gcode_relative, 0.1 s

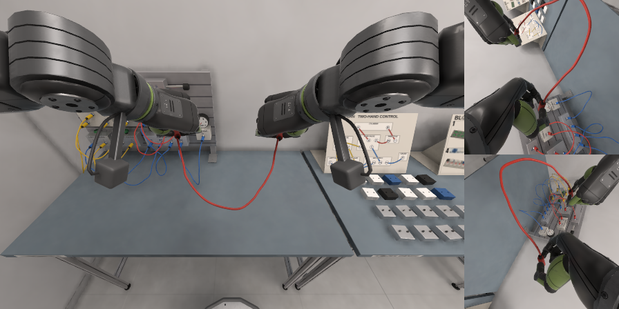R 415 -115 1245, 63 -35 -69, 30 93 -20, 3, tips 18 34 106, 18 58 108, 6 45 64, -10 43 57, -22 41 51. L 418 127 1249, 61 38 -70, -37 91 17, 3, tips 17 -33 106, 18 -58 108, 7 -45 64, -10 -43 57, -21 -41 52. Base. Head 0 40. Camera 107 -3 1446, 76 0 -65, 0 -100 0

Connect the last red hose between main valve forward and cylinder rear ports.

T1 G91 G1 X0.0 Y0.0 Z0.0 A0.0 B0.0 C0.0 S0.0
T2 G91 G1 X0.0 Y0.0 Z0.0 A0.0 B0.0 C0.0 S0.0
M100 (base) 7.2 25.3 0.1
